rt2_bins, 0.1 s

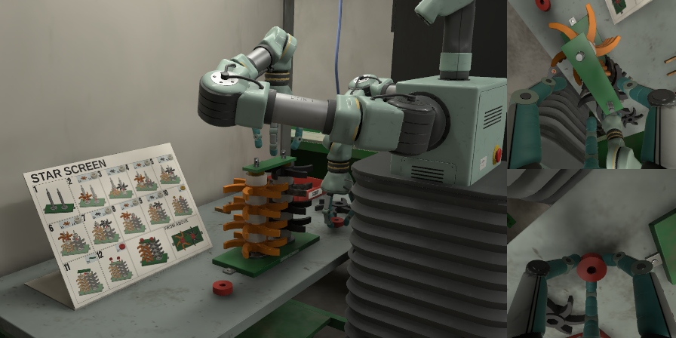R 343 -78 807, -1 0 -100, 90 45 -1, 36, tips 0 -26 145, 24 13 146, -21 12 145. L 388 172 1064, 0 0 -100, 100 0 0, 85, tips 0 51 147, 44 -25 147, -44 -25 147. Base. Camera -349 1233 1331, 59 -77 -25, -80 -61 1

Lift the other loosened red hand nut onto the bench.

0 128 128 127 128 128 128 215 128 122 130 136 133 132 121 132 131 128 128 128 128 128 128 101 128 128 128 128 128 128 128 128 128 128 128 128
